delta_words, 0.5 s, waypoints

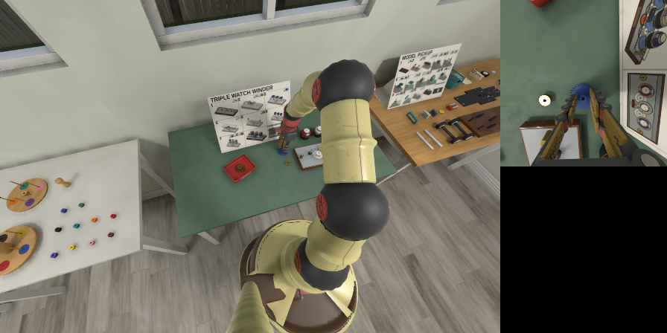R 183 856 572, 0 100 0, -24 0 97, 28. Base. Camera 886, 0 88 47, 100 0 0

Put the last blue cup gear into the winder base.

R right 2 away 1 B500500500
